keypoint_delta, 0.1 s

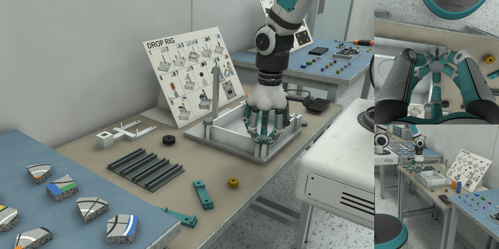R 202 397 775, 0 100 0, -99 0 -10, 24, tips 0 -20 145, 19 -5 145, 11 16 146, -12 16 145, -19 -6 145. Base. Camera 471, 0 42 91, 100 0 0

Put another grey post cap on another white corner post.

R501499501486499498514499501t500503498i495502498m497495498r503495498l506502497 B500500500
